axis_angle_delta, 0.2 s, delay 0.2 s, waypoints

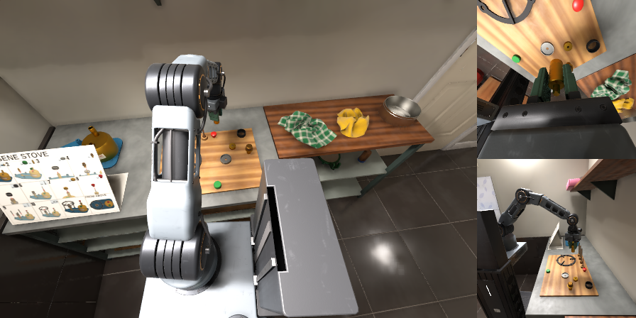R 7 -534 250, 0 0 -100, -36 -93 0, 24. Base. Head -92 55. Camera -63 95 831, -2 -57 -82, -100 4 0

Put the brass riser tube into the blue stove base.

position: 0.0 0.0 0.0; gripper: 1.9
base: 1.2 0.1 -0.4
